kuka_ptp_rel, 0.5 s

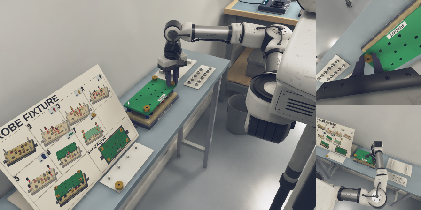R joints 84 101 -86 108 -78 90 53, 652 -231 87, 0 0 -100, 49 87 0, 23. Torso joints 633. Base. Camera 209 619 710, 41 -68 -61, -86 -51 -1

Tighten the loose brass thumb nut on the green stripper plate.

PTP_REL {A1 0.04, A2 0.91, A3 -0.65, A4 -0.01, A5 0.65, A6 -0.86, A7 11.74}
GRIP(0.2)
